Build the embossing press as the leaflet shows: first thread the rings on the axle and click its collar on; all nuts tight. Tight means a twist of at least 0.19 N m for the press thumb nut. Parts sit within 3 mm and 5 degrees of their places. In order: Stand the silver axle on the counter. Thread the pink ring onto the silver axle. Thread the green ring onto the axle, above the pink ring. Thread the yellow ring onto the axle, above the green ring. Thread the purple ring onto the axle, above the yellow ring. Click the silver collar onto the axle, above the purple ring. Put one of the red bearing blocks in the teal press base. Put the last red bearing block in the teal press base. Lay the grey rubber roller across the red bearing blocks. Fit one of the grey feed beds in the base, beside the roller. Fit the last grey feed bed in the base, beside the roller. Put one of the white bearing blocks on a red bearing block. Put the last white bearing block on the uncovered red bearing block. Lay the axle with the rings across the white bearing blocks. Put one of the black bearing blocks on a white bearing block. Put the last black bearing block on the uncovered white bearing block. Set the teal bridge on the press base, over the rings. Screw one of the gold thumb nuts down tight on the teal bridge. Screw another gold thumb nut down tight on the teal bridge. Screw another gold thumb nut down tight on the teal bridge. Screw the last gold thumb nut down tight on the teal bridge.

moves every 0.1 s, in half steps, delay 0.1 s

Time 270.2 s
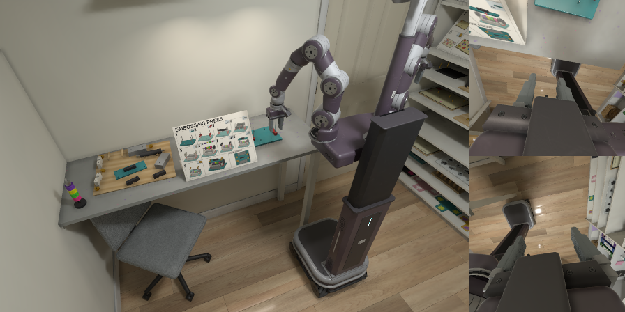C540 R732693613500600500594500534094e692600567 L540718554500600500594500533043e571604530

B503524500
B503530500
B504536500
B504541500
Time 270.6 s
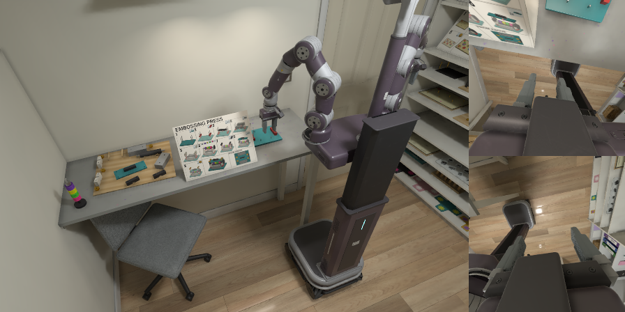C540 R720693610500600500594500534094e680600564 L528718551500600500594500533043e558605527

B504547500
L499500497 B505552500
B506555500
B506558501
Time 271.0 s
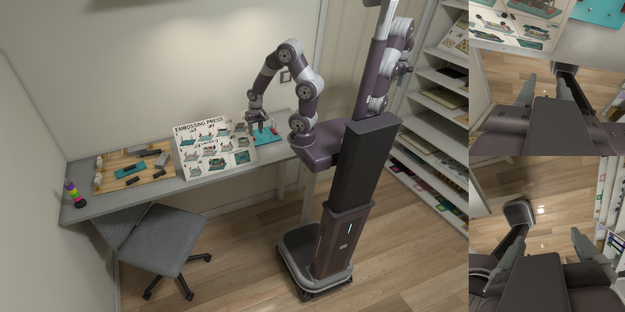C540 R699693605500600500594500534094e658600558 L507718546500600500594500533043e536605522

B506563501
B506566500
B507568500
B507570500
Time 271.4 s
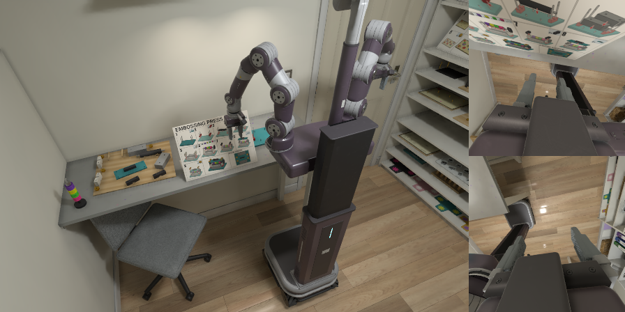C540 R672693598500600500594500534094e630600551 L480718539500600500594500533043e508604514

B507571500
B507572500
B507572500
B507572500
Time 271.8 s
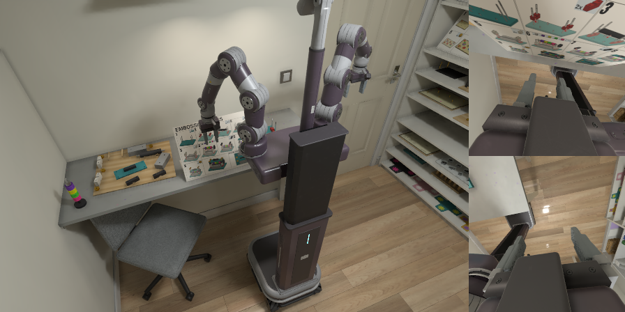C540 R640693590500600500594500534094e599600544 L449719531500600500594500533043e477604507

B507570501
B507569501
B507567500
B507565500
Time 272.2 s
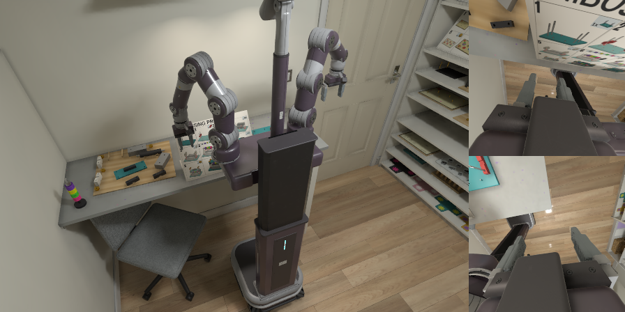C540 R610693583500600500594500534094e569600536 L418719523500600500594500533043e448604499

B506561500
B506558500
B505554500
B505550500
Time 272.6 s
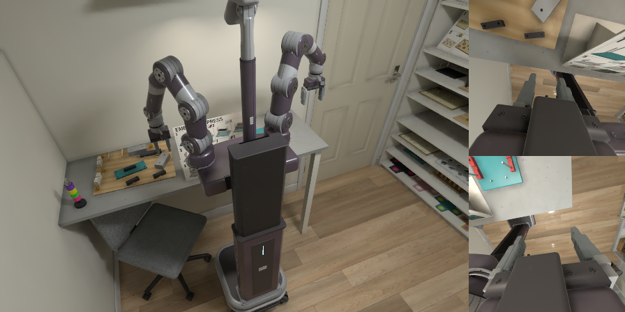C540 R584693577500600500594500534094e544600530 L392719517500600500594500533043e422604493

B504545500
B504539500
B504534500
B503528500
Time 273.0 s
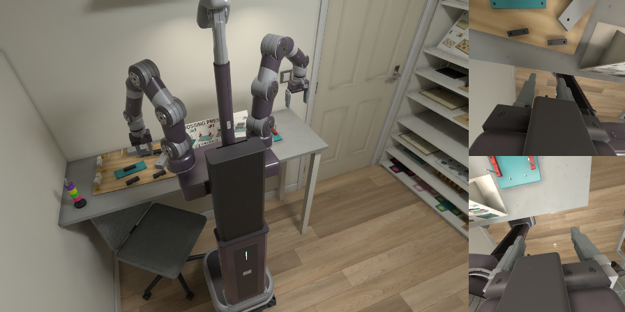C540 R565692572500600500594500534094e526600526 L373719512500600500594499533043e405604489

B502522501
B501517501
B501510500
B501504500
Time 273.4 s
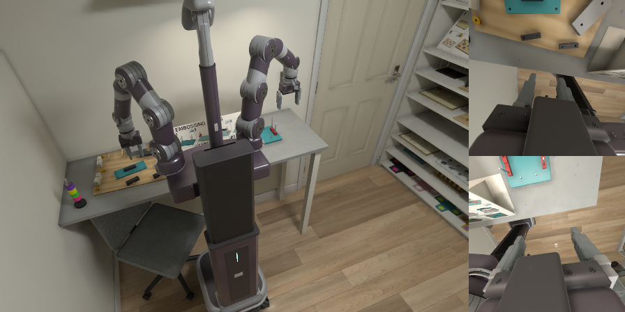C540 R556693570500600500594500534094e519600524 L365719510500600500594499534043e397604487

hold
hold
hold
hold
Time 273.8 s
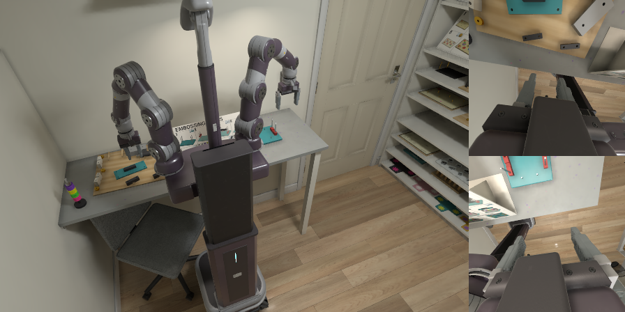C540 R556693570500600500594500534094e519600524 L365718510500600500594500534043e397604487

hold
L497506509500492500500
L496514524500484500500
L494522538500476500500
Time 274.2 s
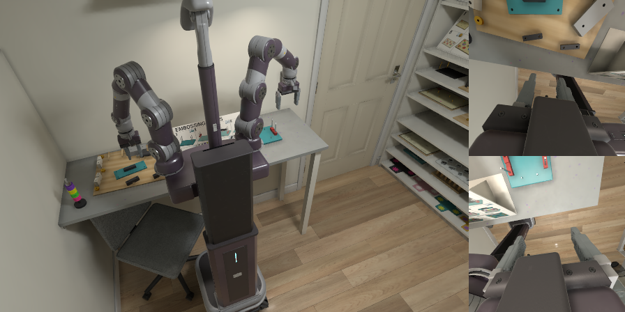C540 R556693570500600500594500534094e519600524 L364720512500600500593500537043e395605489

L492526548500470500500
L492528550500468500500
L490528549502466501500
L491526547502466501500
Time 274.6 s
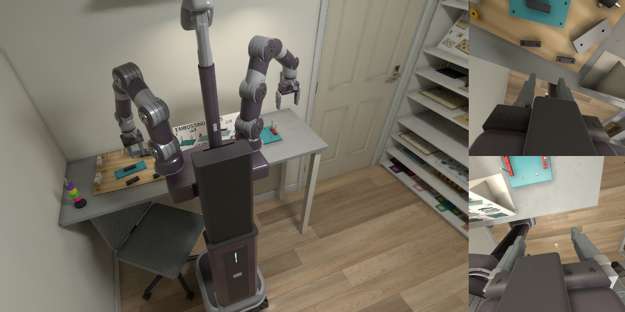C540 R556693570500600500594500534094e519600524 L363726522500600499582500557043e390610498

L492526548502468501500
L492526550502468501500
L492526550502466501500
L492526550502466501500
